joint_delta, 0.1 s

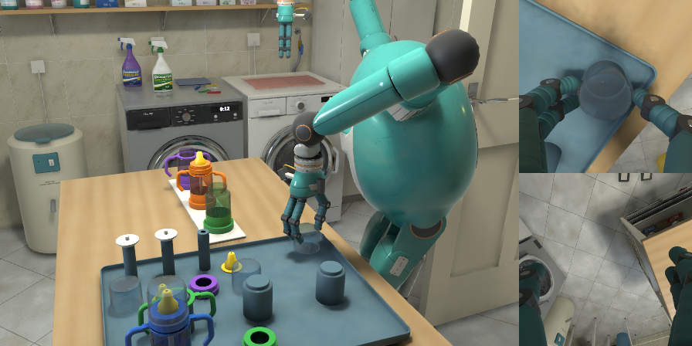R joints 0 136 38 107 138 -92 -51, 336 -284 338, 0 0 -100, 0 100 0, 126, tips 0 -75 146, 12 74 147, -12 74 147. L joints 58 122 -72 128 -80 58 -111, 265 467 51, -1 0 -100, -69 -72 1, 54, tips 0 37 145, 12 -35 146, -12 -35 147. Torso joints 468. Base. Camera 300 1451 580, 7 -93 -37, -100 -7 0

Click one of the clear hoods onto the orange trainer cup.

L520525530504541540484483t500489498i500506499m500506499 B500500500
